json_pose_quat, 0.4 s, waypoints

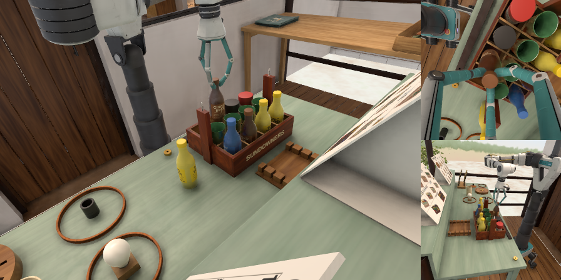R 435 -70 220, 0 -1 -100, 94 -34 0, 17, tips 0 -16 199, 11 7 199, -14 7 199. Base. Camera 819 -732 566, -44 67 -60, 87 48 -9
{"arm": {"position": [0.435, -0.070, 0.220], "rotation": [0.004, 0.819, 0.574, -0.004], "gripper": 0.017, "thumb": [0.000, -0.016, 0.199], "index": [0.011, 0.007, 0.199], "middle": [-0.014, 0.007, 0.199]}, "base": [0.000, 0.000, 0.000]}

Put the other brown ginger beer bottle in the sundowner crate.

{"arm": {"position": [0.436, -0.071, 0.183], "rotation": [0.006, 0.819, 0.574, 0.000], "gripper": 0.037, "thumb": [0.000, 0.015, 0.186], "index": [-0.024, -0.019, 0.177], "middle": [0.023, -0.018, 0.177]}}
